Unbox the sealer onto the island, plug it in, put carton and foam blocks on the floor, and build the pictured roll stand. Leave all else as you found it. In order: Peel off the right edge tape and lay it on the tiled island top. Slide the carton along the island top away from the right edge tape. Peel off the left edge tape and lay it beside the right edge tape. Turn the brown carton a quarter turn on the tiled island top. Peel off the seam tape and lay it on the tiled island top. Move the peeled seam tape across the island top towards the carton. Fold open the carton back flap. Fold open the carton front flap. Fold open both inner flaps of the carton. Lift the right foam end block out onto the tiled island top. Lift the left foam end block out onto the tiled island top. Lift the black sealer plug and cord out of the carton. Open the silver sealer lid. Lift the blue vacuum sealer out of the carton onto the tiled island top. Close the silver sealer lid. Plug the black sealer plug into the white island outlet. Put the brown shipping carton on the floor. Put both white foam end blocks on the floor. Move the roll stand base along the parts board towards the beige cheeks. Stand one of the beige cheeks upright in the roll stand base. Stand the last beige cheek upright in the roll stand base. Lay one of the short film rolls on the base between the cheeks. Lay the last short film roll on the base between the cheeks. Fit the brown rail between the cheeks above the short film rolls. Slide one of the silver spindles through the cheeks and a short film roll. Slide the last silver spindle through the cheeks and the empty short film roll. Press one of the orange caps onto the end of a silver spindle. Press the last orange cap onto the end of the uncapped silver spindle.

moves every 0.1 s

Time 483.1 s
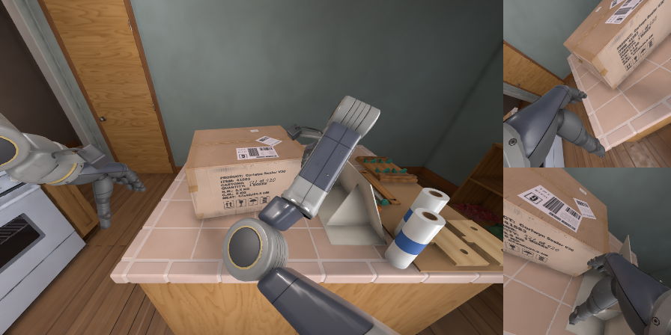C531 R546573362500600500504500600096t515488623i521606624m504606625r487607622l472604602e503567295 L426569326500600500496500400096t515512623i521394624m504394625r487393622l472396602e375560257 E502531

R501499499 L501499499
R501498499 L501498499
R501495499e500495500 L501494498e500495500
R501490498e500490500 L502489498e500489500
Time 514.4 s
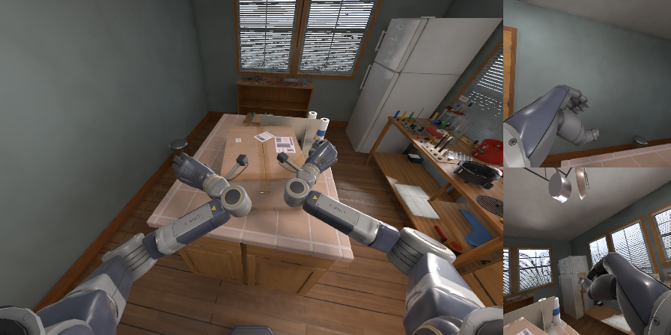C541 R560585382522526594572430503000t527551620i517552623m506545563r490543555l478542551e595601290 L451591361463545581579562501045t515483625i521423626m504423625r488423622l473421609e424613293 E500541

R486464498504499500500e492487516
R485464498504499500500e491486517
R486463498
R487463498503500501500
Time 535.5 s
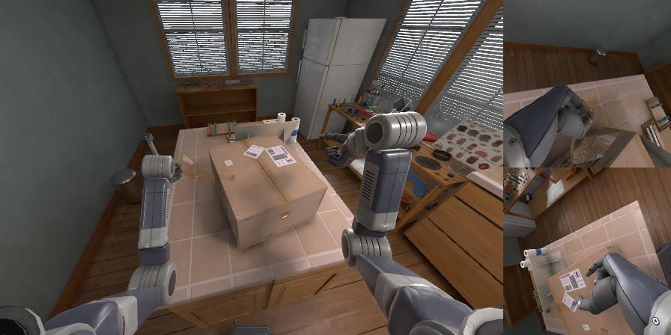C541 R561576367456531584558582500028t515517624i515577626m506543574r490540566l479539559e572610297 L424614384528550582587450501000t516459622i521451625m504451622r488453620l472451610e438625283 E500541

L467490520500501500500
L464488522
L465490522t502465480i495533478r500504498
L467501519t504461476i495536476m502515489
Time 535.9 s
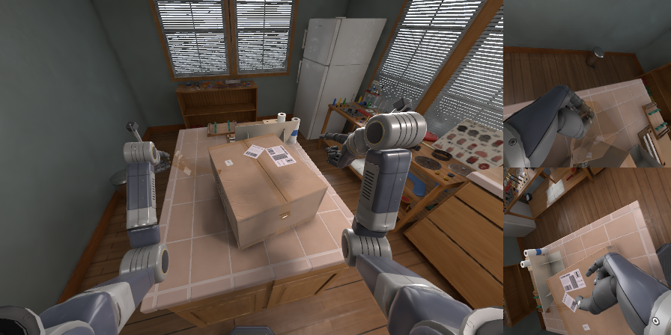C541 R561576367456531584558582500028t515517624i515577626m506543574r490540566l479539559e572610297 L408609395529550582587450500000t516459622i521451625m504451622r488453620l472451610e432617291 E500541

L471513515r501505498
L479526508
L488535502m501514490
L493539499
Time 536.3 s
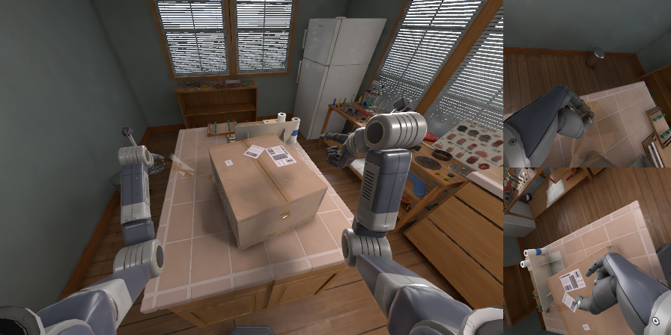C541 R561576367456531584558582500028t515517624i515577626m506543574r490540566l479539559e572610297 L398620400529550582587450500000t516459622i521451625m504451622r488453621l472451610e430617291 E500541

L495538499e499509489
L495539498
L494539498
L494538498
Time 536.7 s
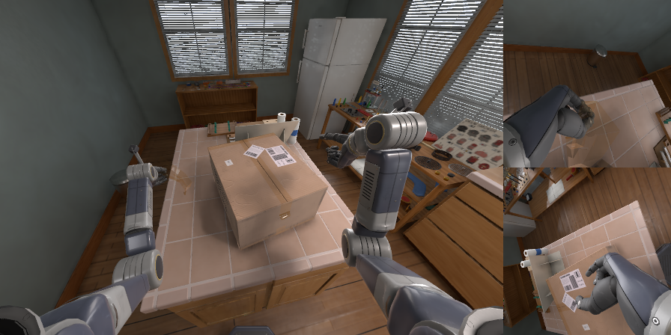C541 R561576367456531584558582500028t515517624i515577626m506543574r490540566l479539559e572610297 L396635400529550582587450500000t516459622i521451625m505451622r488453621l472451610e430621286 E500541

L495538498
L497534499
L499530499
L500525498
